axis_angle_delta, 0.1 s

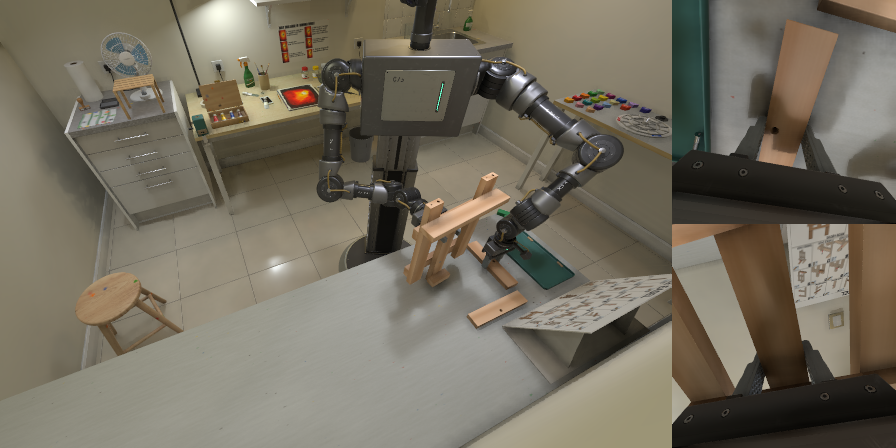R 480 116 251, 83 56 1, -56 83 0, 48. L 406 340 18, 0 1 -100, 46 -89 0, 47. Base. Camera 1135 -186 975, -69 -6 -73, -7 100 -2

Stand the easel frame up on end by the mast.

right position: 0.0 -0.1 -0.5; rotation: -0.67 0.74 -0.02 0.3; gripper: 3.8
left position: 0.0 -0.1 -0.1; rotation: -0.49 -0.60 -0.63 0.1; gripper: 3.8
base: 0.0 0.0 0.0
